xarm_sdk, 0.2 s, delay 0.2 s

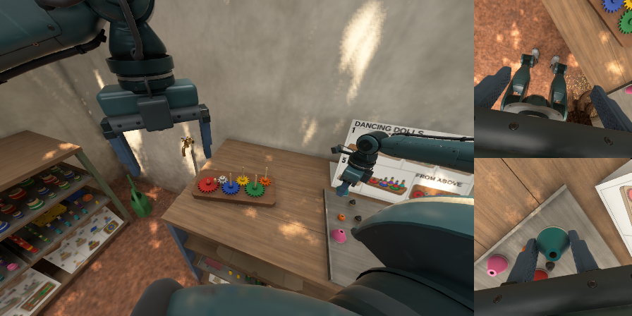R 317 -553 87, 0 0 -100, 35 -94 0, 42. L 352 -14 376, 0 0 -100, 0 -100 0, 110. Base. Camera 109 -33 549, 72 -30 -62, -39 -92 0
right.set_servo_cartesian([316.6, -552.9, 87.4, 179.8, -0.2, 20.5])
right.set_gripper_position(327)
left.set_servo_cartesian([352.2, -14.0, 376.0, -180.0, 0.0, 0.1])
left.set_gripper_position(850)
base.move(0.0, 0.0, 0.0)

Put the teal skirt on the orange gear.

right.set_servo_cartesian([350.9, -514.2, 129.6, 180.0, 0.0, 12.2])
right.set_gripper_position(267)
left.set_servo_cartesian([352.1, -14.1, 376.5, -180.0, 0.0, 0.0])
